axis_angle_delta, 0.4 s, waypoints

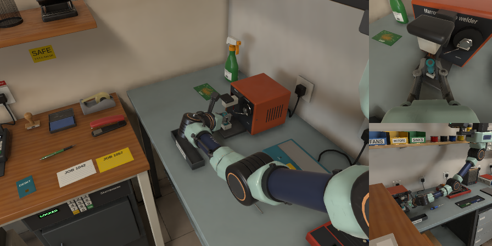R 663 -149 77, 44 -79 -43, -87 -49 3, 17. Base. Camera -57 291 742, 72 -27 -63, -41 -91 -7

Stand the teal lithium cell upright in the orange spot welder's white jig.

position: 0.3 -0.7 -0.7; rotation: 0.94 0.34 0.00 9.8; gripper: 0.9
base: 0.0 0.0 0.0
